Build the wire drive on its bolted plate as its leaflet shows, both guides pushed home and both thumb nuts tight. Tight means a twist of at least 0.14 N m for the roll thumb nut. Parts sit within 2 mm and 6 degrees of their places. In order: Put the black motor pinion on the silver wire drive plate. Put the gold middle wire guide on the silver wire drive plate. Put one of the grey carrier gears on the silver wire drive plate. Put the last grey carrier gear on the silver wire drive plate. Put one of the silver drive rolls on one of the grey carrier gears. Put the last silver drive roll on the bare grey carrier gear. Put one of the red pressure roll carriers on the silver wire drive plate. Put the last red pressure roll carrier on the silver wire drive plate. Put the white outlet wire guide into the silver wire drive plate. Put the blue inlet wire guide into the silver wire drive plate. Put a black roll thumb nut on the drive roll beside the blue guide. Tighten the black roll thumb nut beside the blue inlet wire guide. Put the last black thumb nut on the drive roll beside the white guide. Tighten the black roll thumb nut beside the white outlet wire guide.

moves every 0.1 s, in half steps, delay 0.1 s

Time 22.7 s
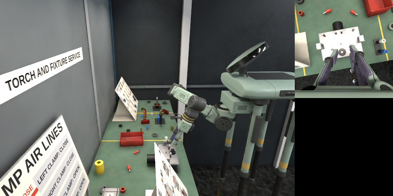C521 R536651479460591507520501598037e550612563

R511488605487536494500e533516598
R511500608487536494500e538526602
R512506609488536496500e549526604
R512510614491538497500e574506607
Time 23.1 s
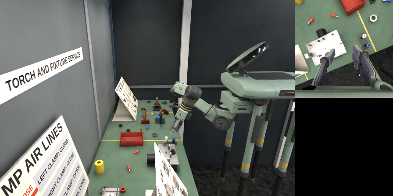C521 R539647500466594507544509589050e556615582

R512512609495538496500e580498593
R513514608501538497500e572508577
R511516605505538497500e579494563
R510518603509538496500e588478550
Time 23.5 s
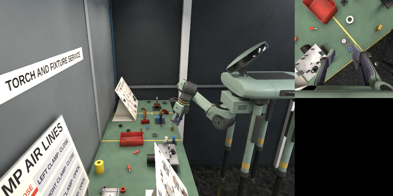C521 R542649524470595511567513573050e572617603

R512518599514536496500
R513522597516536495500
R511528593516536495500
R509534590515536497500
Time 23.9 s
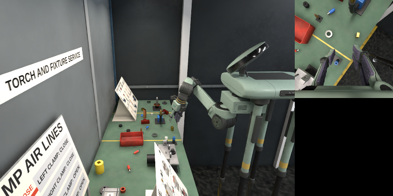C521 R544654545478594526585506552050e589615612

R509546576513534498500
R507558558510530501500
R504554531506520501500e505516511
R502544511
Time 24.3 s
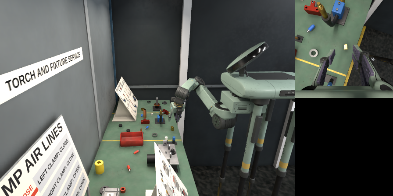C521 R546663562487591539595501530050e598616617

R500524500
hold
hold
R500500500
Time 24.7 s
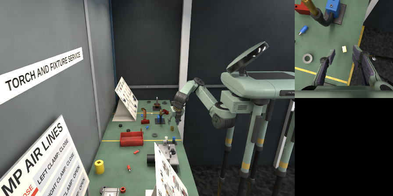C521 R546669563489591540596500526051e597618618

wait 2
R499494503497496499482
R499490506493492497500
R497500514488486493500e533514517
R498512518486482493500e546512520
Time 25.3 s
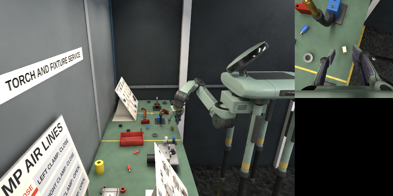C521 R546668564488592538596500529047e598619619

R498522516484482494500e540524521
R500528507487484494500e523534521
R499532503491490497500e510534515
R500530500494494499500e504526509
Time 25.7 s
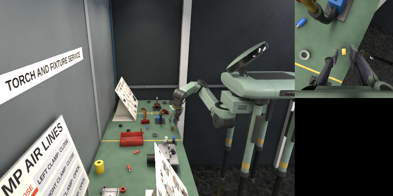C521 R546673567489596526591499541032e606624623

R502526499e501516504
R500522500500500500474
R500516500
R500508500
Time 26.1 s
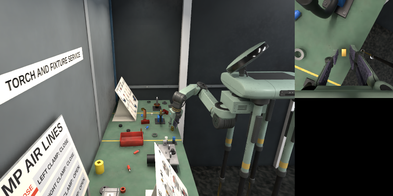C521 R546679567489597524590500543031e606629625

hold
hold
hold
hold
